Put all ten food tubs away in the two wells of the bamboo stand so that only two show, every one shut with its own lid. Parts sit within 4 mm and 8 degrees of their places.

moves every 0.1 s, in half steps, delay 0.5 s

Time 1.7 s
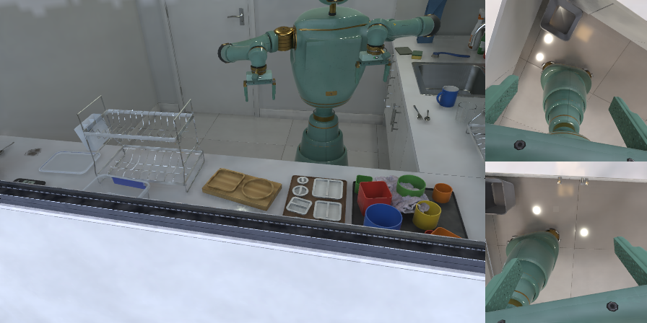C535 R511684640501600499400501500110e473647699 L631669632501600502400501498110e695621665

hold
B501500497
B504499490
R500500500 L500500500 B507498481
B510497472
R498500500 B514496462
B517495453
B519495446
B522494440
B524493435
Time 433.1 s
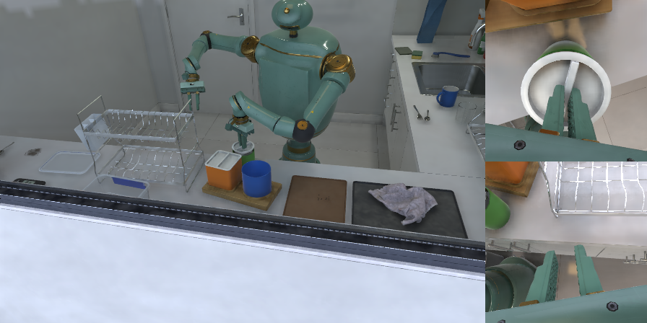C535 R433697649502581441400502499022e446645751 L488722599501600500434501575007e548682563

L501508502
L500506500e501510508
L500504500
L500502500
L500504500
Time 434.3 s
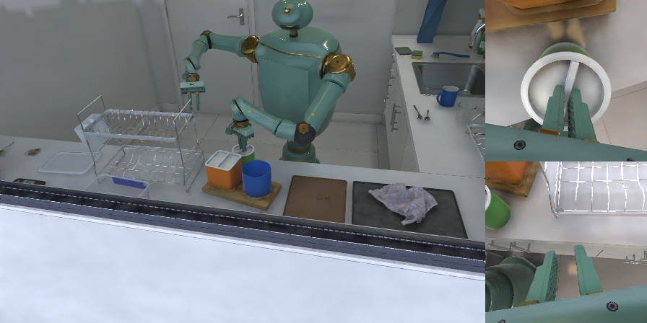C535 R433697649502581441400502499022e446645751 L488726599501600501433500575007e550687565

L502508499
L503510501
L503512501
hold
L500512500
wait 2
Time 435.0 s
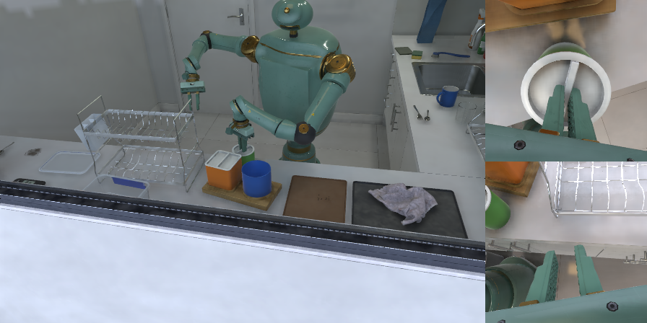C535 R433697649502581441400502499022e446645751 L488726599500600501433500575007e550687565

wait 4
L502508499
L502502499
L500494500
L500486500
L500480500
L501478502
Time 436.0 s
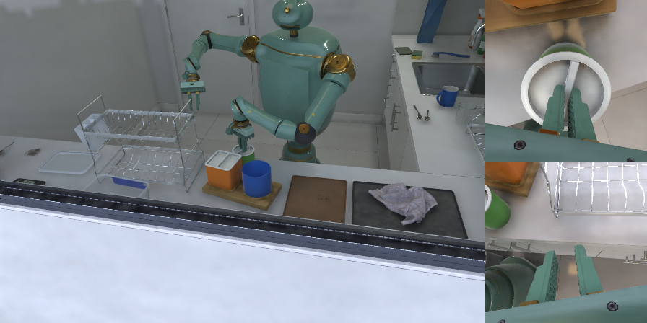C535 R433697649502581441400502499022e446645751 L488727599500600501433500575007e550687565

L501482502
L500486500
L502486499
L502490499
hold
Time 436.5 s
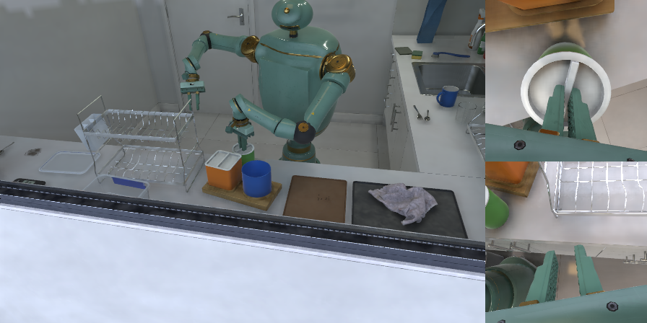C535 R433697649502581441400502499022e446645751 L488724599501600501433500574007e549685564

hold
hold
hold
hold
hold
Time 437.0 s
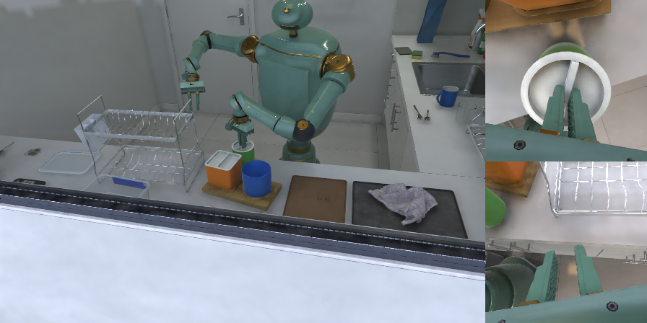C535 R433697649502581441400502499022e446645751 L488721599501600501433500574007e548682563

L500484500
L502470499e493482492
L501454497498498501500e490468489
L501442497e486452484
L502434499500498500500e487444481
L504434499500496500500
L503436497
L504438494500496500500
L508444486500494500500
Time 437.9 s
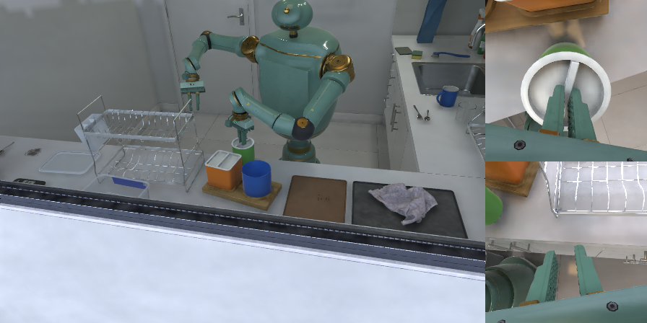C535 R433697649502581441400502499022e446645751 L488715599501600501433500574007e547678561

L513454476500494500500e513464483
L516464467500492500500e520476480
L515474458500490500500
L516486450500488500500
L516492443500486500500
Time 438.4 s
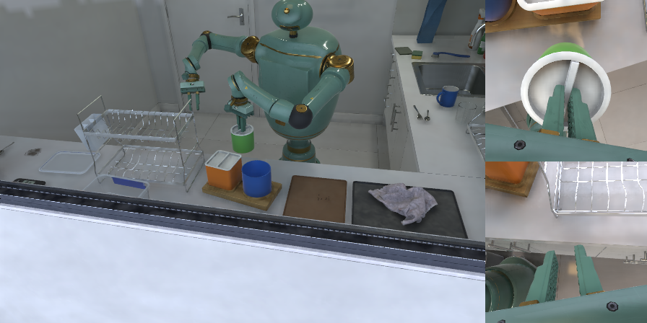C535 R433697649502581441400502499022e446645751 L488698598500600500431500572007e545662556

L517496441498486501500
L516498439498488501500e536504481
L514496440500488500500e532508484
L514496440500486500500
L515498437500486500500
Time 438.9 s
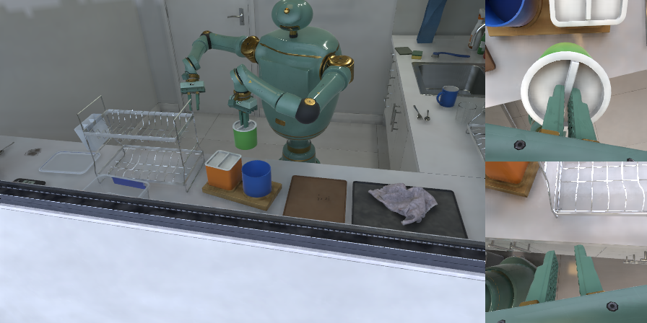C535 R433697649502581441400502499022e446645751 L492690588500600501425500566007e551655550

L517498434499486498500
L515500431499488498500
L513502429498488501500e527512492
L510502439498490501500
L507502450500492500500
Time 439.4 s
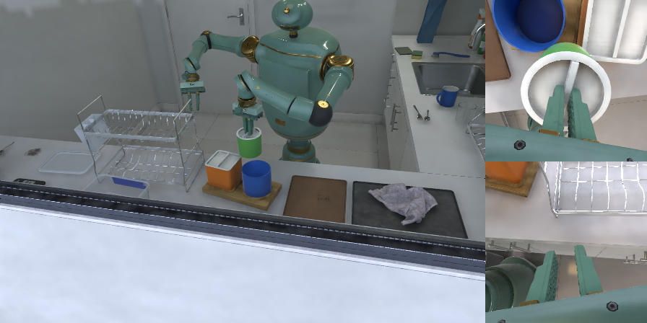C535 R433697649502581441400502499022e446645751 L497690571500600501417500556007e561656545

L505500466500494500500
L505498479
hold
hold
hold
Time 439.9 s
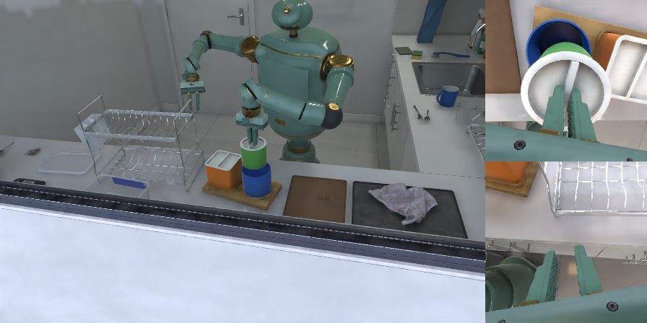C535 R433697649502581441400502499022e446645751 L500690553501600500411500546007e569657542

hold
hold
hold
hold
hold
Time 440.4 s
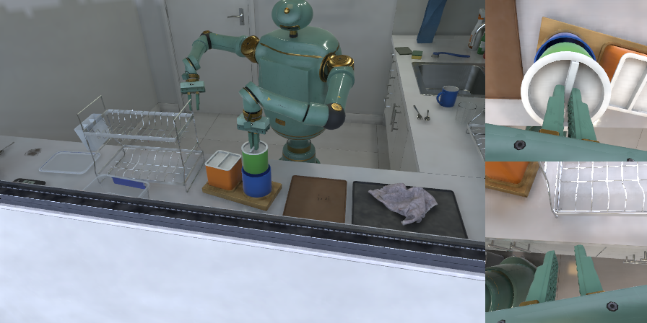C535 R433697649502581441400502499022e446645751 L501691547501600500410500543007e570657542

L500500500
L500502500500498500500
L502506499
L502510499
L502512499
L502512499
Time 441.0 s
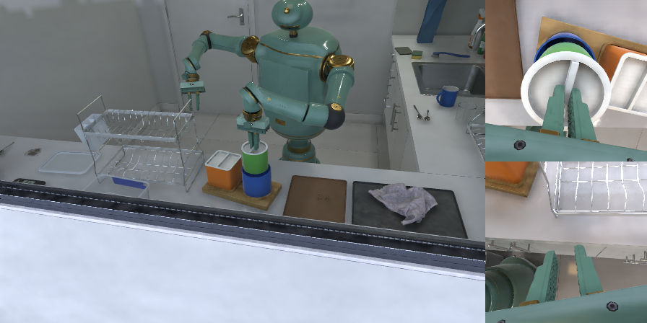C535 R433697649502581441400502499022e446645751 L501691547501600500410500543007e570657542

L503508501
L503504501
L503502501
L501502502
hold
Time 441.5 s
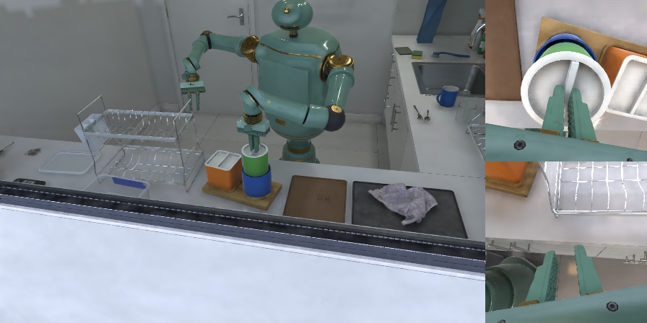C535 R433697649502581441400502499022e446645751 L501694547501600501409500542007e571659542

hold
hold
hold
L502508499
L502522499
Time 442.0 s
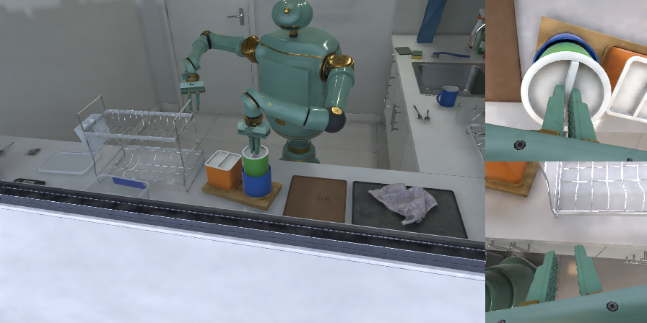C535 R433697649502581441400502499022e446645751 L502696547501600501409500542007e571661542

L503536501e505536507
L501542502
L501546502
L503542501
L503538501
L501530502
L501518502
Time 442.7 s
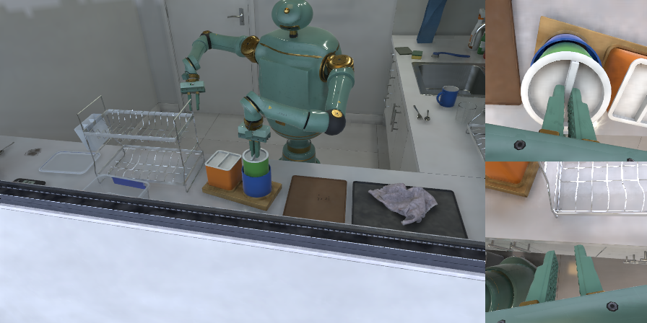C535 R433697649502581441400502499022e446645751 L502700547500600501409500542007e571665543

L500510500
L502504499
hold
hold
hold
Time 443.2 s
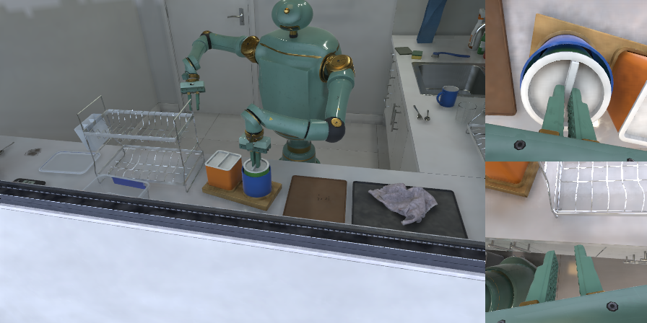C535 R433697649502581441400502499022e446645751 L502712547501600500409500542007e572673545

hold
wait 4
L501502502
L499506503
L498510501501500502500e499518509
L500514500e502520510
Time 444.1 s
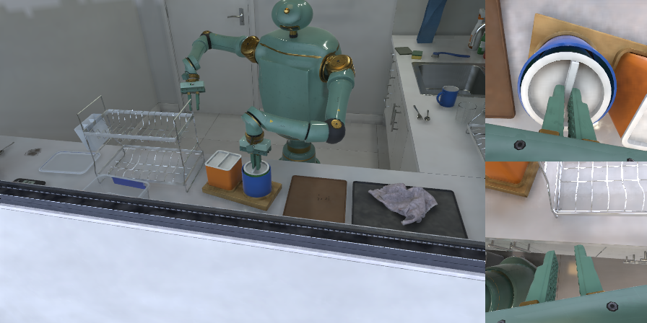C535 R433697649502581441400502499022e446645751 L502714547501600501409500542007e573674546

L500516500e502514506
L500512500
L500506500
L500502500
L503502501
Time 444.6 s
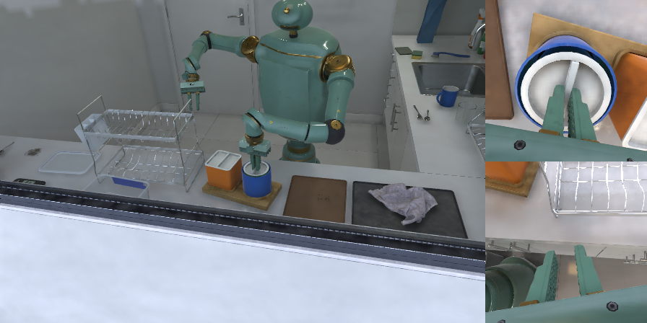C535 R433697649502581441400502499022e446645751 L502716547500600501409500542007e573677547

L501500502
L500498500
hold
hold
hold
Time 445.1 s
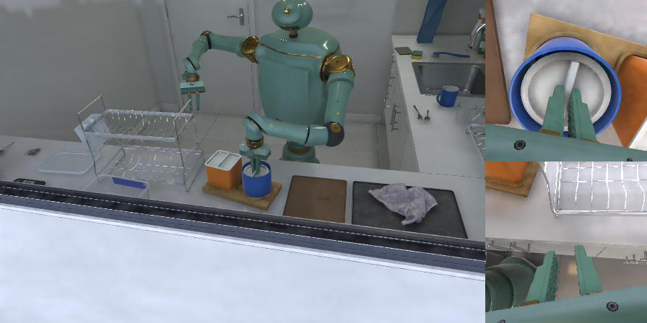C535 R433697649502581441400502499022e446645751 L501719547500600501409500542007e573679548

hold
hold
L501500502500502500515
L501500502500502500509
L500500500500500500500
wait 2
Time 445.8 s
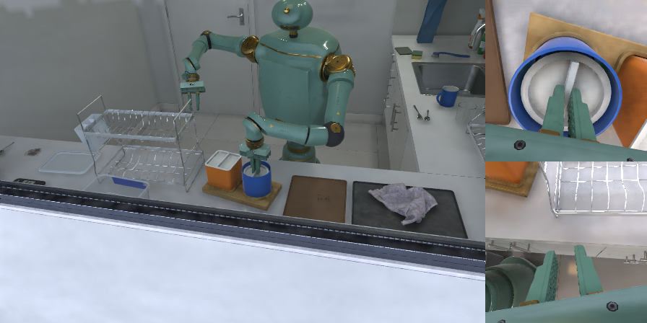C535 R433697649502581441400502499022e446645751 L501719547500600501409500542007e573679548

hold
hold
L503492501
L503482501
L501474502
L501470502
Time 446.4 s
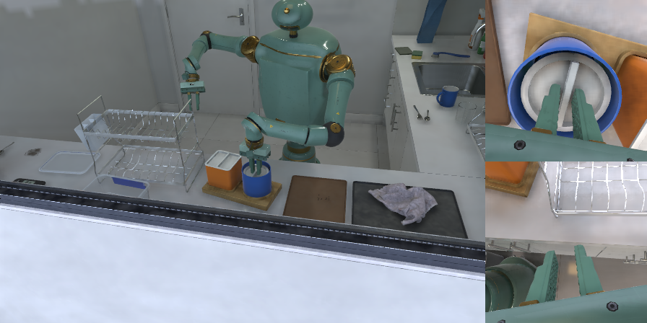C535 R433697649502581441400502499022e446645751 L501719547500600501410500543016e573679548

L502472499
L500476500
L500484500
L500490500
hold
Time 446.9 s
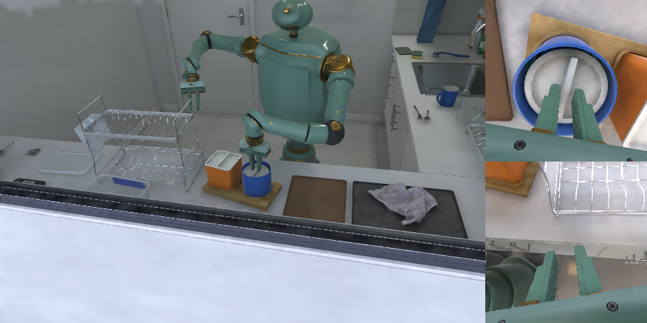C535 R433697649502581441400502499022e446645751 L501715547500600501410500543016e573677547

hold
hold
hold
hold
hold
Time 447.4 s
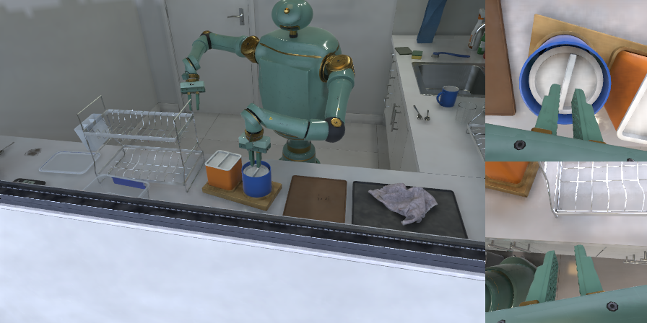C535 R433697649502581441400502499022e446645751 L501711547500600501410500543016e572673545

L510490486496498501504
L521480469494496502500
L534480447491494503497e533494490
L540488430488492502500e542502491
L543502418489492504500e543508495
L542512412487492505500e544516499
L543516414487492505500e541518502
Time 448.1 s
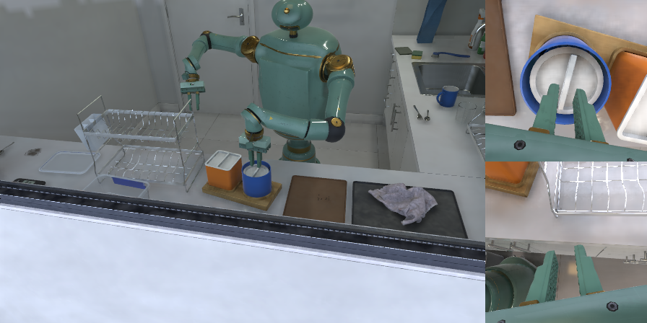C535 R433697649502581441400502499022e446645751 L502710546500600500409500542020e573672545

L542516417487492505500e537518502
L541516415487492505500
L538518418487492505500
L530526419489494504500
L521536418490496502500
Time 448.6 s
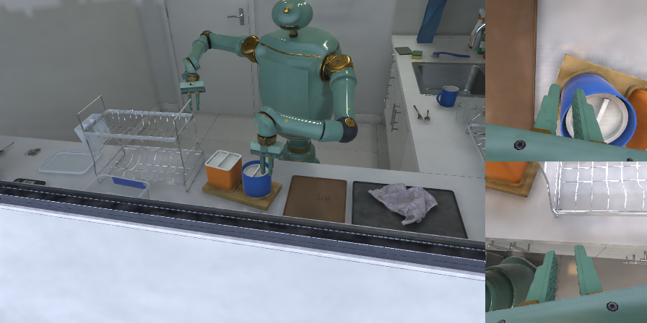C535 R433697649502581441400502499022e446645751 L513708527497599490407501536017e584673543

L519544417490496502500
L519544418489496504500
L517542419489496504500
L516542420491496503500
L513542425491496503500
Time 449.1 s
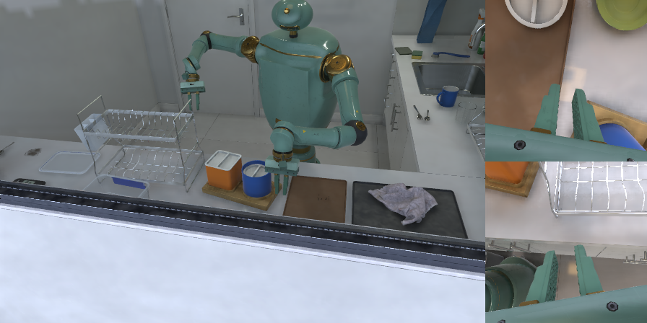C535 R433697649502581441400502499022e446645751 L524715502494597478404501529017e591678544

L509544431
L507540444494498502500
L506534459
L502526471
L499516481
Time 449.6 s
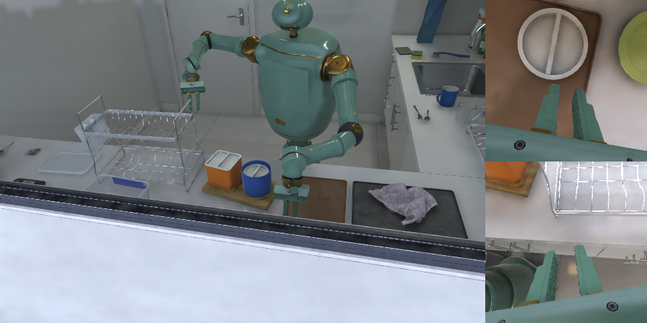C535 R433697649502581441400502499022e446645751 L529726481493596471403501525017e588679545

hold
hold
hold
L500500500
hold
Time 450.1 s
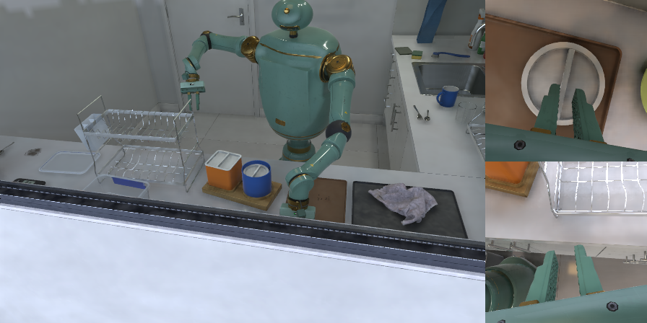C535 R433697649502581441400502499022e446645751 L532736467493595468403500524017e577676545

hold
hold
hold
hold
hold
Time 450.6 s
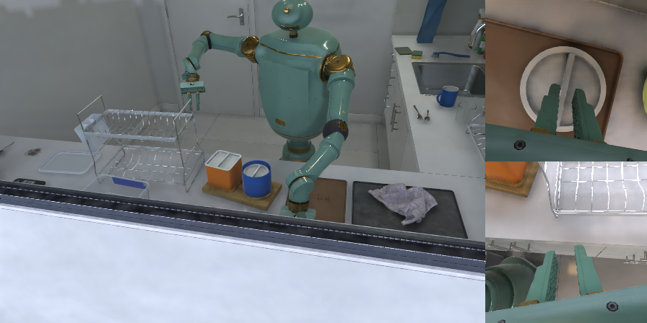C535 R433697649502581441400502499022e446645751 L531737466493594468403501524017e575675546

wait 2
L500506500
L501514496
L500520494
L498522494
L501520497e444468510
L502512499e448466508
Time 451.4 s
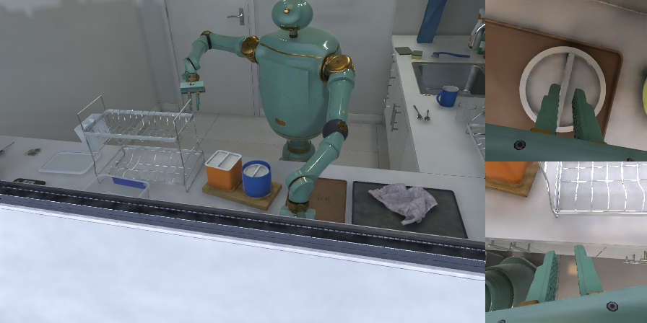C535 R433697649502581441400502499022e446645751 L531737466492594467403500524017e575675546

L501506504e474484505
L503506501e492500501
L502504499e499504498
Le502506499
hold
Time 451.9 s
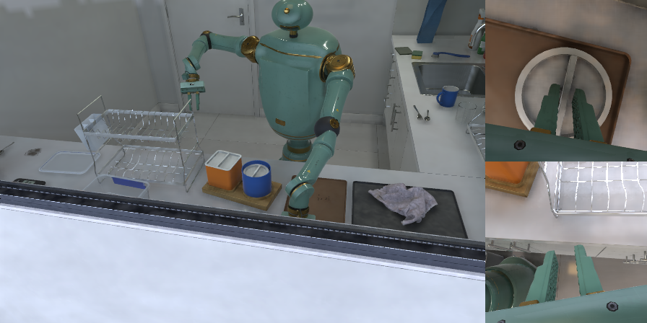C535 R433697649502581441400502499022e446645751 L531743465492594468403500524017e566671547

hold
hold
hold
hold
hold
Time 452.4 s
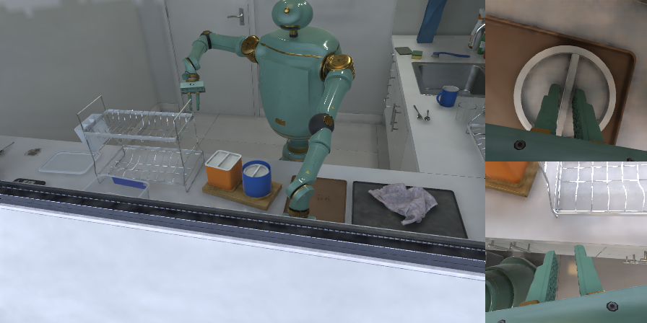C535 R433697649502581441400502499022e446645751 L532744465492594468403500524017e563669548

L501500502502500499483
hold
L500498500500500500500
Le503500501
hold
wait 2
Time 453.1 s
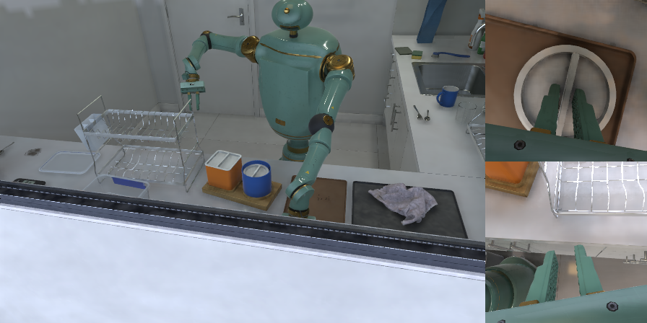C535 R433697649502581441400502499022e446645751 L532744465493595468403500524007e563670548

hold
hold
Le488492502
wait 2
L499490498e523510494
L499480498e546520487
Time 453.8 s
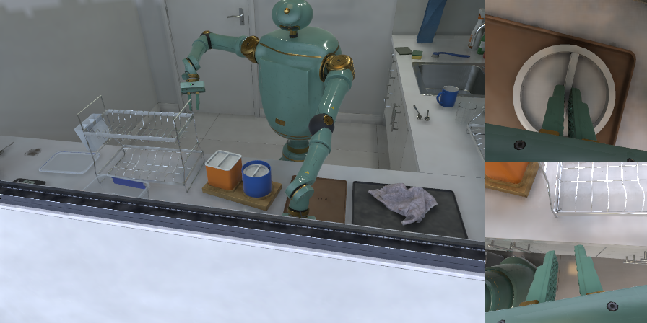C535 R433697649502581441400502499022e446645751 L532744465493594468403501524007e563670548

L500468506e569528485
L497456516
L496446536501502502500
L493442556501504502500
L493440569502504499500
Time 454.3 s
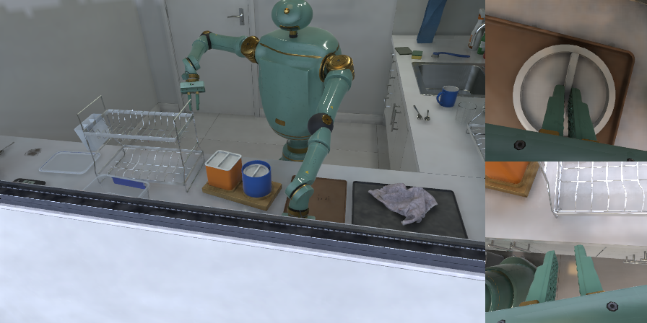C535 R433697649502581441400502499022e446645751 L531743465493594468403501524007e563670547

L493440573502504499500
L484442578502506499500
L474448582502506499500
L470452581502506499500
L471454579502506499500e504486494
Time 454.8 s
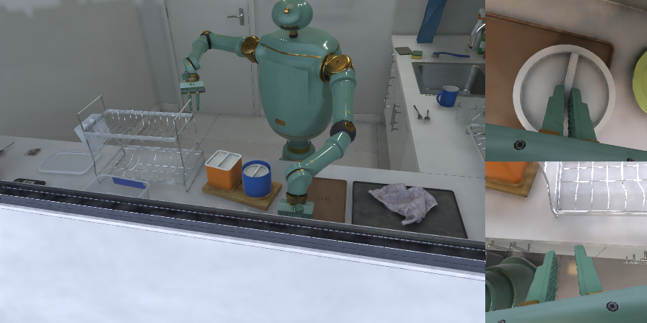C535 R433697649502581441400502499022e446645751 L530731472492594467403500525007e584677545

L470456581503506501500
L467460584504506501500
L463470590504508499500
L457482592502508499500
L457492592502506499500
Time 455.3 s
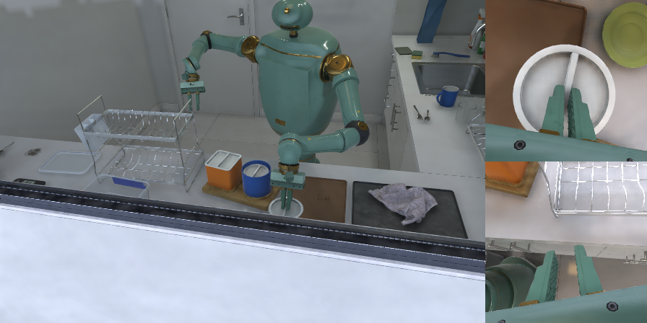C535 R433697649502581441400502499022e446645751 L525716493491594467405501530007e594677544

L457494592502506499500
L459496587500508500500
L461498586500508500500
L469504573503506501500
L477508559503504501500e471510508
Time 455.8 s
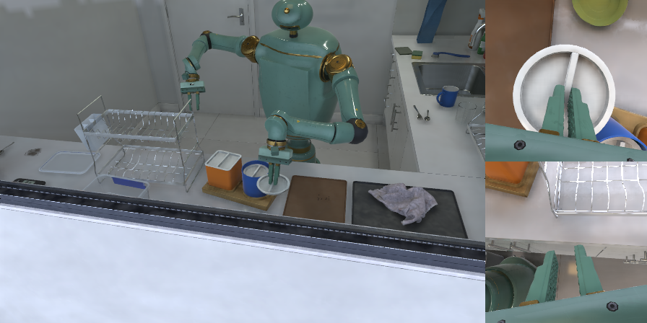C535 R433697649502581441400502499022e446645751 L515707516489594469407501536007e591674543

L486508543500504500500e477510508
L489504529500504500500
L495500515
L498500505
hold
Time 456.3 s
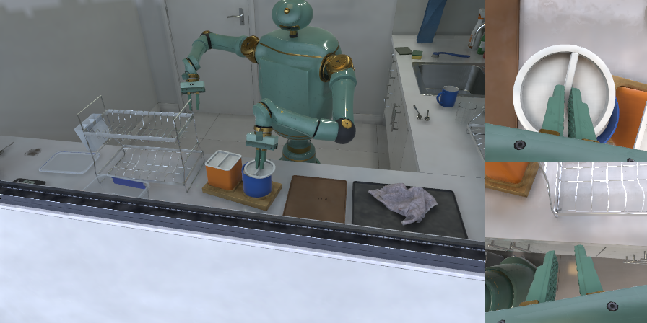C535 R433697649502581441400502499022e446645751 L504708541487594470409500542007e579675545

hold
hold
hold
hold
hold
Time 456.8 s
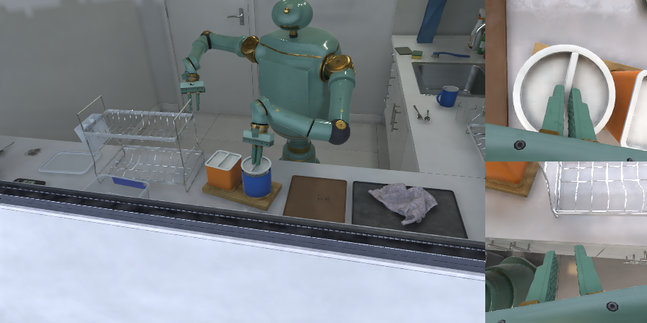C535 R433697649502581441400502499022e446645751 L501709546486594470410500544007e577676545

L501504502
L501508502
L503510501
L502512499
L502512499
L501510502
L501510502
L502510499
L502506499
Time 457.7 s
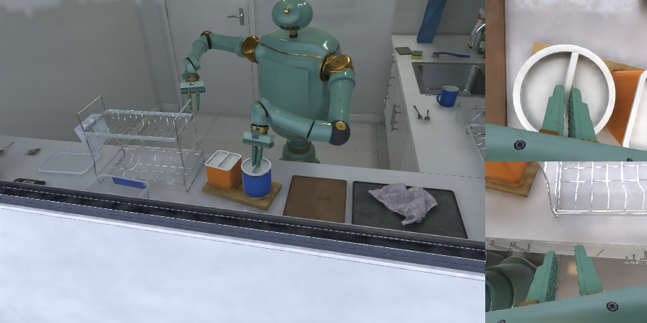C535 R433697649502581441400502499022e446645751 L501711546486594470410500543007e577677546

hold
L500504500499500498500
hold
hold
hold
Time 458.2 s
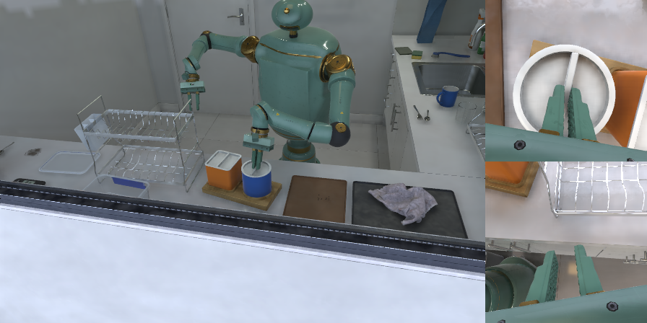C535 R433697649502581441400502499022e446645751 L501713546486594470410500543007e578679546

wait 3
L500506500
L501508502
L501510502
L501512502
hold
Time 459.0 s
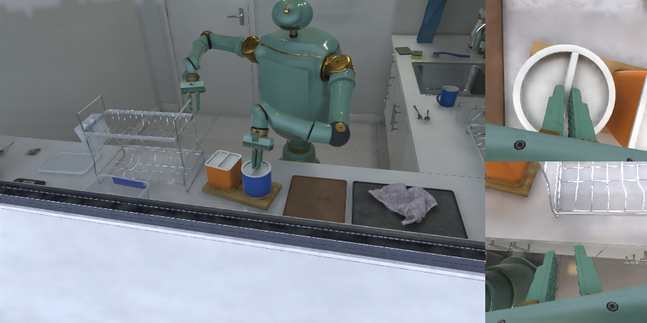C535 R433697649502581441400502499022e446645751 L501713546486594470410501543007e577679547

L501514502
hold
L500514500
hold
hold
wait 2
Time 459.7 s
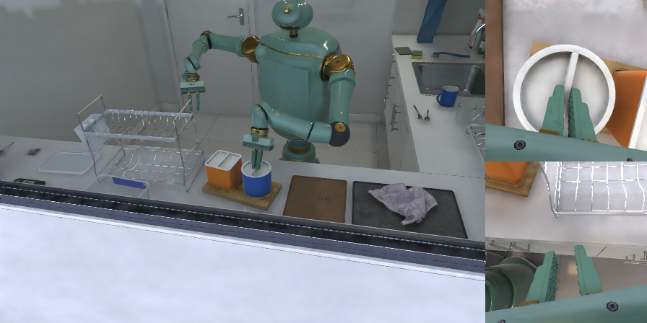C535 R433697649502581441400502499022e446645751 L501714546486594470410501543007e577679547

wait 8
L500512500
L500510500
L500506500
L500502500
L500498500
L501494502
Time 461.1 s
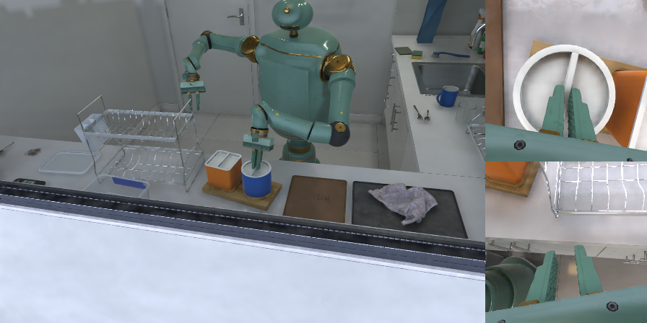C535 R433697649502581441400502499022e446645751 L501714546486594470410501543007e577679547

L501490502
L501488502
L502488499
L502490499
hold
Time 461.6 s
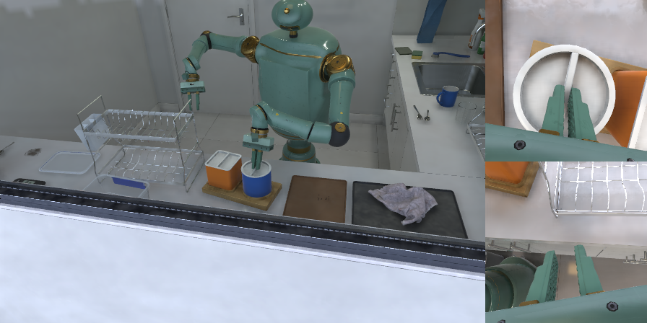C535 R433697649502581441400502499022e446645751 L501714546487594470410501543007e577679547

hold
hold
hold
hold
hold
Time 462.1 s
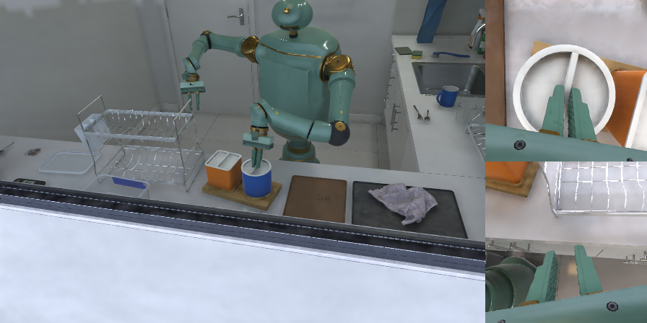C535 R433697649502581441400502499022e446645751 L501712546487595470410501543007e577677546

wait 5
L503500501
L503502501
L501504502
L500504500
L500502500
L501500502
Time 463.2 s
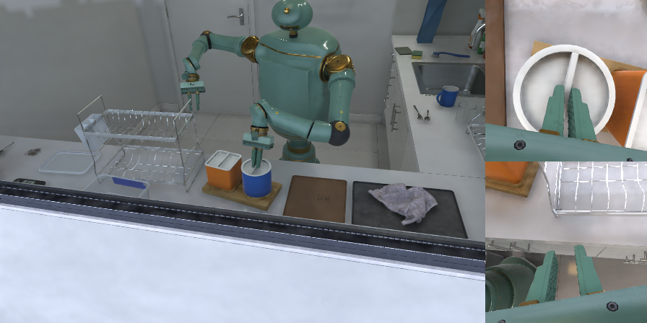C535 R433697649502581441400502499022e446645751 L501712546487595470410501543007e577677546

L501498502
hold
hold
hold
hold
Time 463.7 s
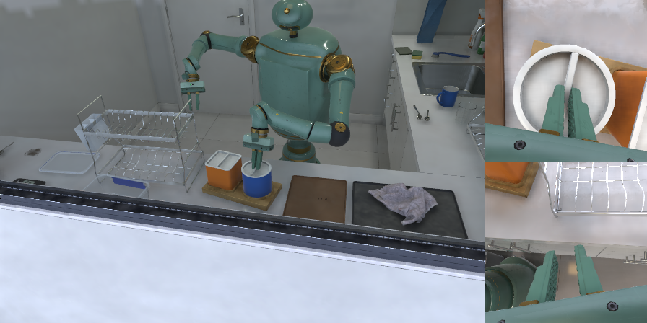C535 R433697649502581441400502499022e446645751 L501714546487595470410501543007e577678546

L501500502500500500514
L501500502500500500510
hold
hold
hold
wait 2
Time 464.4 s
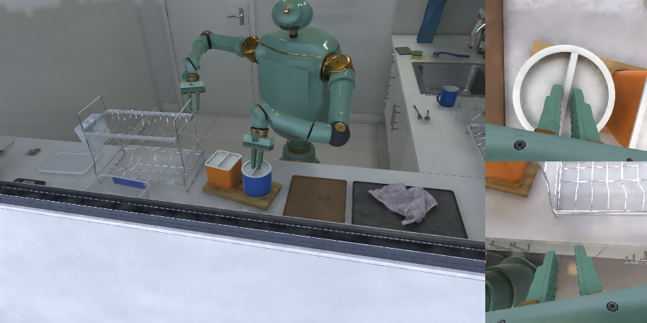C535 R433697649502581441400502499022e446645751 L501714546487594470410501543021e577678546

L502492499
L500482500
L500472500
L498464501e492482495
L498450505506504498500
L496438512512508493500
L495430515516512490500
L494426517517512489500
